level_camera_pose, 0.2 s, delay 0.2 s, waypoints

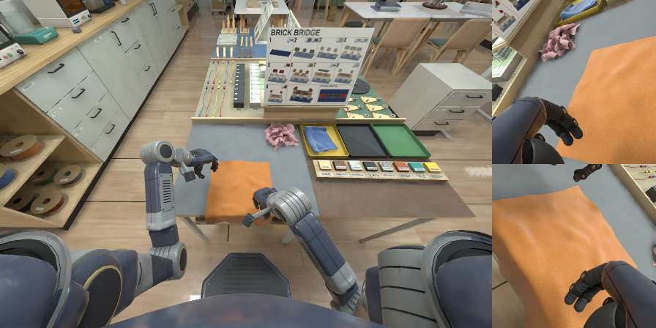R 60 590 210, 6 99 -14, -39 15 91, 30, tips 15 24 124, 24 70 125, 6 69 125, -10 40 66, -21 39 59. L -155 563 361, 1 100 1, -72 1 -69, 37, tips 15 -21 125, 24 -72 125, 6 -73 126, -10 -40 66, -21 -39 60. Base. Head 0 54. Camera 643, 0 81 58, 100 0 0
R515647302506599486461515591030t500500500i500500500m500500500r500500500l500500500 L461641340501600501428501431037t500500500i500500500m500500500r500500500l500500500 B500500500 E500500

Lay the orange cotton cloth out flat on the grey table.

R516643304506599486461515591031m500501500l500500499 L461641340500600501428501431037r500500499l500500499
